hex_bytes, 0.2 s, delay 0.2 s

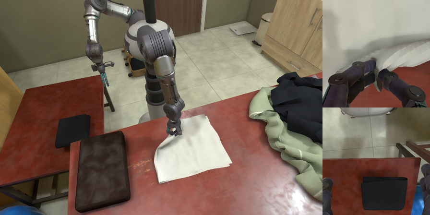R -346 611 782, 0 100 0, 29 0 -96, 83, tips 0 -50 96, 8 49 97, -8 49 97. L 3 677 462, -3 100 0, -97 -3 -25, 0, tips 0 6 97, 8 -5 97, -8 -4 97. Camera 1472, -6 74 67, 100 8 0

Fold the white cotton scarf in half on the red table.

8008008008008008000008008008008008008008008008008186487DD6EB80E7ABFFF800800800800800800800800800
